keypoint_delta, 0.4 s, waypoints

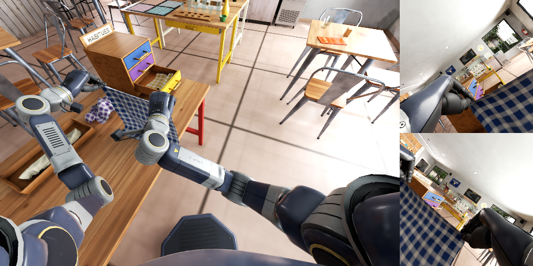R -137 389 405, -2 73 69, -2 -69 73, 0, tips 15 46 124, 22 53 126, 4 49 125, -11 45 120, -27 49 109. L -408 386 517, 18 73 66, -19 69 -70, 0, tips 17 -50 123, 25 -54 127, 4 -42 123, -13 -47 122, -28 -49 109. Base. Head -6 54. Camera 662, 0 81 58, 100 0 0

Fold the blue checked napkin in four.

R514533533501500499501500499t503526487i498480492m501493497r500500500l500500500 L514534534498503496499497503t501478489i494519491m501502499r500500500l500500500 B500500500
